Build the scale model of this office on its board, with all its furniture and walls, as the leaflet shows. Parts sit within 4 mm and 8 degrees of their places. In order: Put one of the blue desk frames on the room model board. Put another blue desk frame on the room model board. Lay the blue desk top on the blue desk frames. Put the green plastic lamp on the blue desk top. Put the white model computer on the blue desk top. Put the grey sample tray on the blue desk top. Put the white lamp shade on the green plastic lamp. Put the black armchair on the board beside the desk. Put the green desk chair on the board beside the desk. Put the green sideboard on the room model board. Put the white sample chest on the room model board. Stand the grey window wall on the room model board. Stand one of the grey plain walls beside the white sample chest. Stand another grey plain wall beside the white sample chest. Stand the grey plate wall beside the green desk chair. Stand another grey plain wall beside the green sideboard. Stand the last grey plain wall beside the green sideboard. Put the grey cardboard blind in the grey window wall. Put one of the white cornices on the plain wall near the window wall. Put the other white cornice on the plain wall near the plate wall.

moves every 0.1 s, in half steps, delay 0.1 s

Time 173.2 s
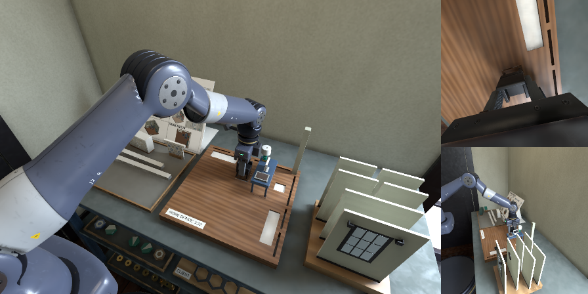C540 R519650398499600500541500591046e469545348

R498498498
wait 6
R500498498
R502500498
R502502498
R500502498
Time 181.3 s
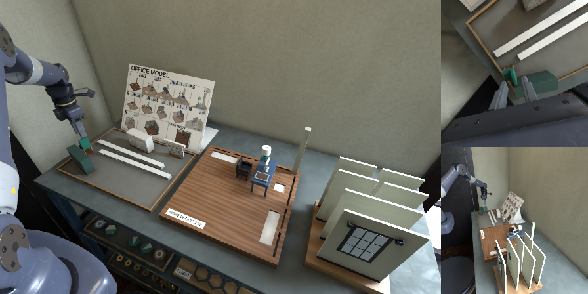C540 R365637432500600500578500437032e387534363

hold
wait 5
R500512498500500500496
R500528498
R498540498500500500496
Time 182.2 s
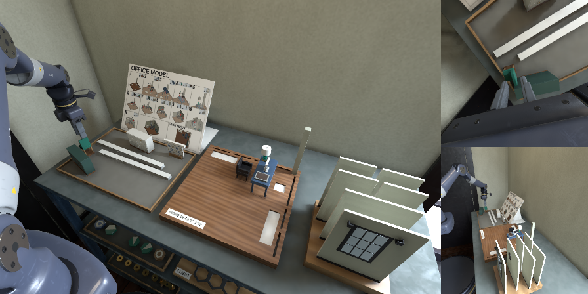C540 R365642432500600500578499437024e386535364

R498544498
R498540498502500502500
R500534496
R502518496
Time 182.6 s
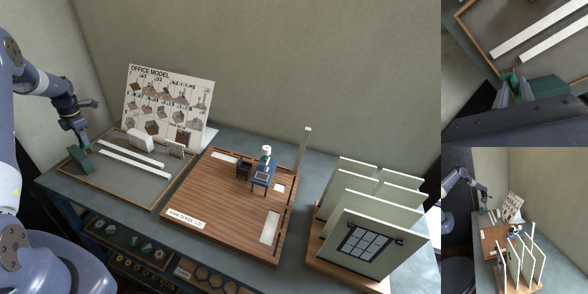C540 R364650432500600500578500437024e385540367

hold
R500498498500500500503
hold
R500498498500498500495
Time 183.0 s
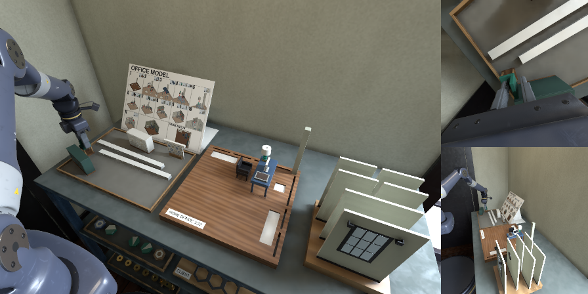C540 R364651432500600500578500437027e385541367

hold
hold
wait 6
R502498498500500500495
hold
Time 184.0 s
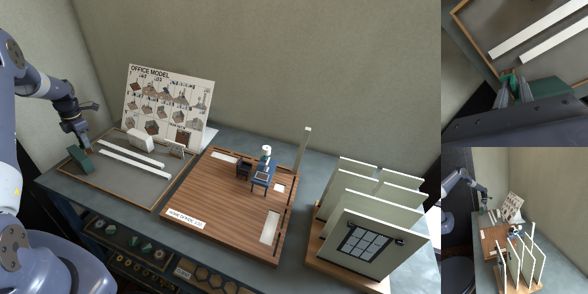C540 R364651432500600500578500438021e385541367

R502498498500502500495
R500498498500500500495
hold
R500498498502500500497
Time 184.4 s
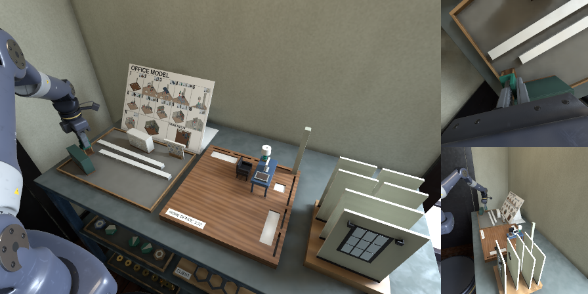C540 R364651432500600500578500438012e385541367

hold
R500498498500500500497
hold
hold
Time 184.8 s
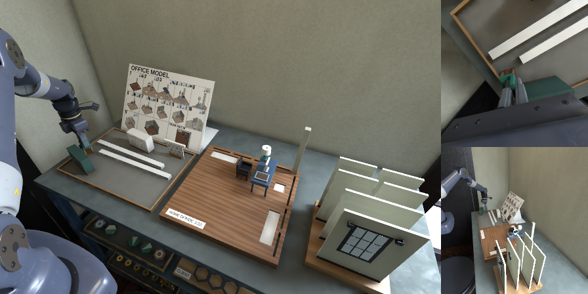C540 R365651432500600500578500438007e385541367

hold
R502498498
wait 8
R500480498
R500460498
R500440498
R502426496
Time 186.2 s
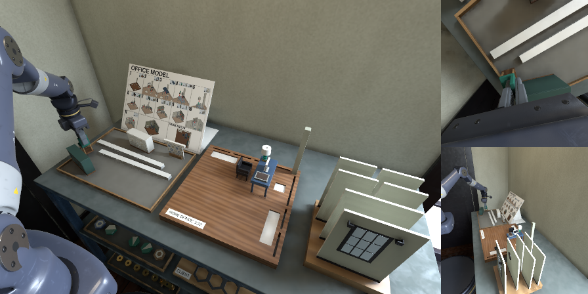C540 R364645432500600500578500438007e386537365

R506412494
R519410491
R552434478500498500500
R587468466500496500500
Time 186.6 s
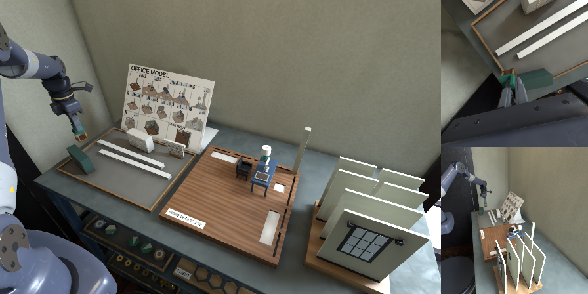C540 R367627431500600501578501438007e390525358

R603486460500496500500
R604492456
R606494456500496500500
R603496460
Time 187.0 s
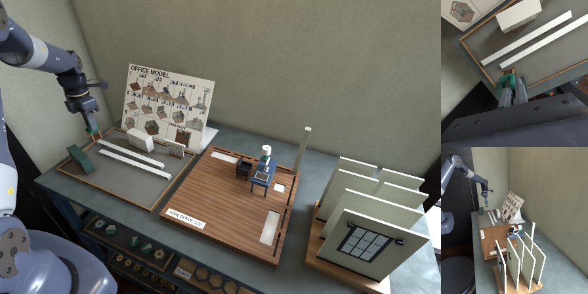C540 R390624421500600501580501440007e402516352

R603500464498496498500
R601502463498496498500
R597496459500496500500
R600490455500496500500
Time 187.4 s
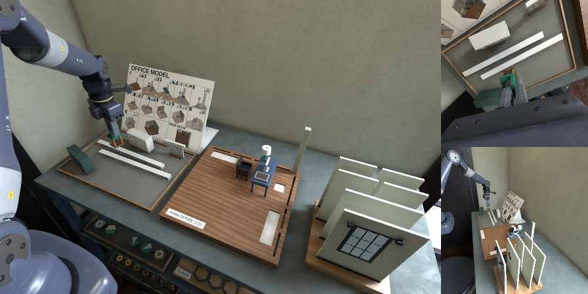C540 R412624413500600500582500443007e412511347

R602492455500496498500
R603498458500496498500
R603502460500496500500
R603502462500496500500
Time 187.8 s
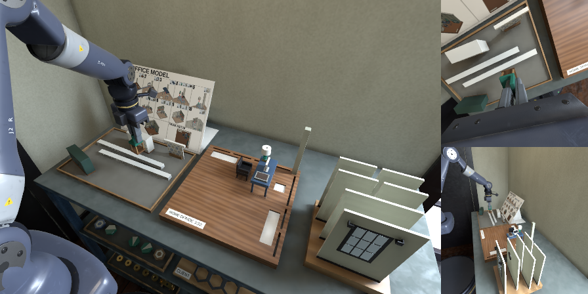C540 R434624404500600500584500445007e422508341

R601498459
R597492457500496498500
R598492455
R602496455500496498500
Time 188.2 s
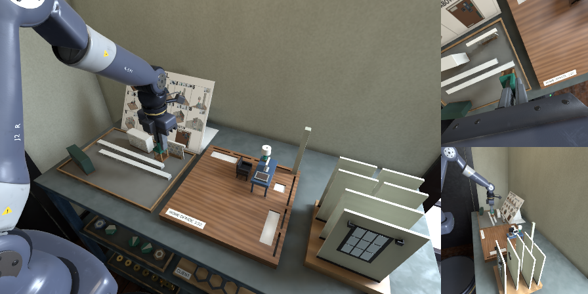C540 R456623395500600501585501448007e432507336

R601498457498496500500
R597500461498496500500
R599500461500496498500
R603496462500496498500
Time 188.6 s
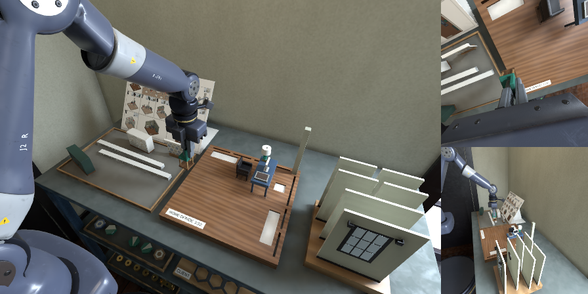C540 R478623385499600500587501450007e443509333

R603494462
R599496463500496500500
R599500461
R603504460500496498500
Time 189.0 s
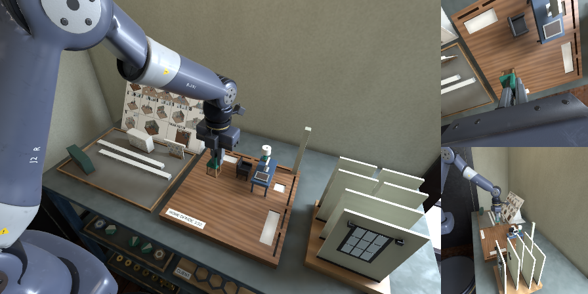C540 R501622377499600501588501453007e454513330

R601502461500496498500
R599498465500496498500
R596500477500496498500
R597506489498496500500
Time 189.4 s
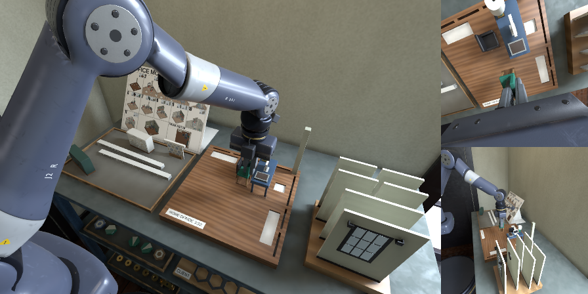C540 R524623369500600501590500456007e466521327

R602510502498496500500
R599514515500496498500
R581520540
R561528563
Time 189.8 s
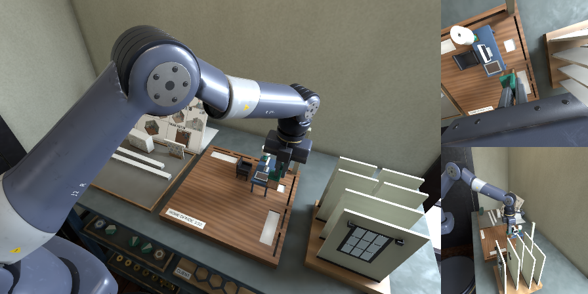C540 R545626370500600500591500459007e479540331

R538544561
R519558544
R506554523
R501542508
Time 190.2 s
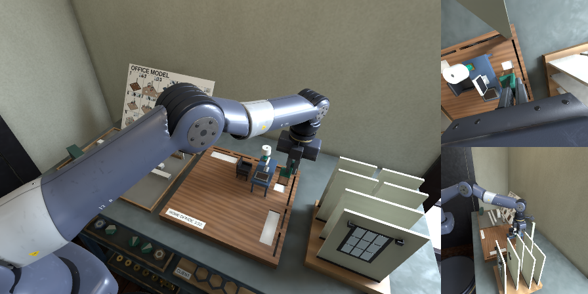C540 R553636382500600500591500459007e484559337

R500522500
hold
hold
hold
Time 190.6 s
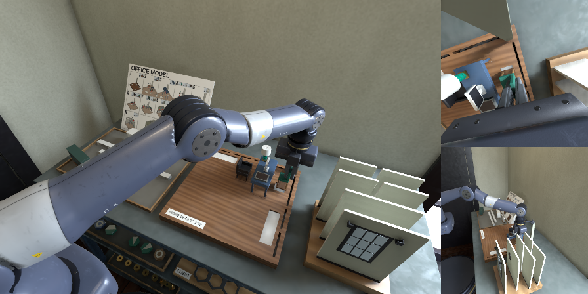C540 R553641382500600500591500458007e484561338

hold
R496498500
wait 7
R498498500
R496500500
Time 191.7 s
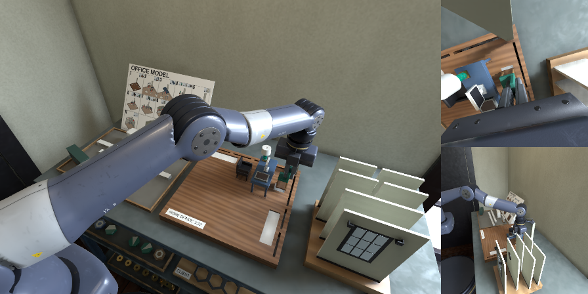C540 R553641382500600500591500458007e484561338

R496508504
R496512506500498500500
R498514504
R498510502
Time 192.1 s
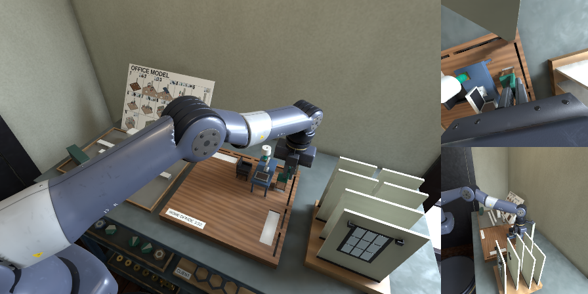C540 R553643383500600500591500459007e484563338

hold
hold
hold
hold
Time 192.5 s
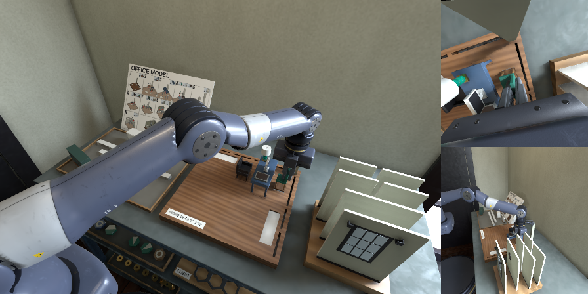C540 R553644383500600500591500459007e484563339

hold
hold
hold
hold
R498498498
R498500496
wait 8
R498498498
R498500496
R498502498
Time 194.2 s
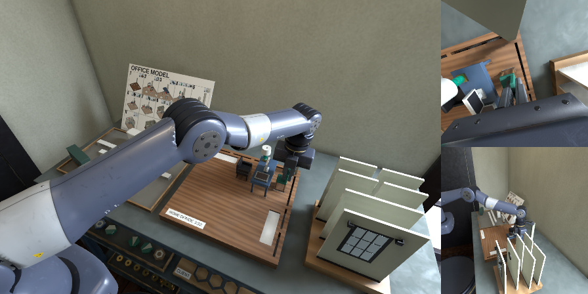C540 R553645383500600500591500459007e484563338

R498504498
R498504500
R496504500
R496506498
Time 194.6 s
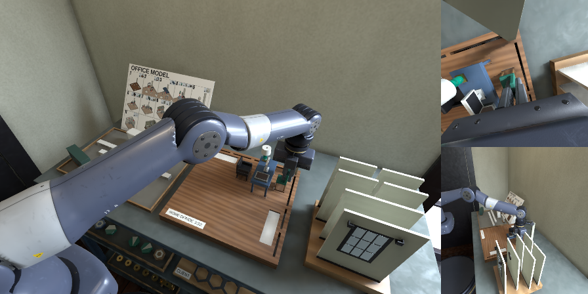C540 R553645383500600500591500459007e484563339

R498506498
hold
hold
hold
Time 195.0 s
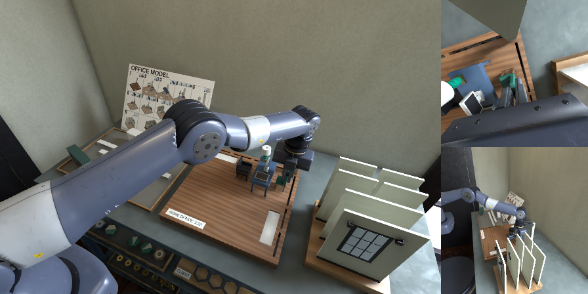C540 R552646383500600500591500459007e484564339

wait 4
R498500498500500500515
hold
R498498498
hold
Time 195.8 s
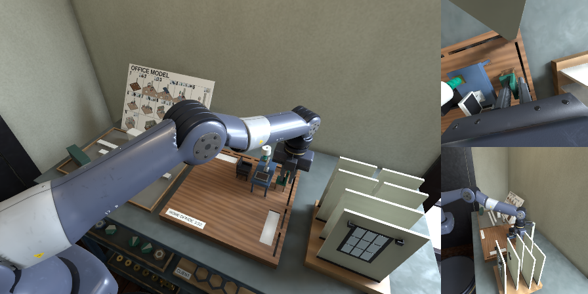C540 R552647383500600500591500459022e484564338

hold
hold
R498480500500500500536
R496462500
R494442498
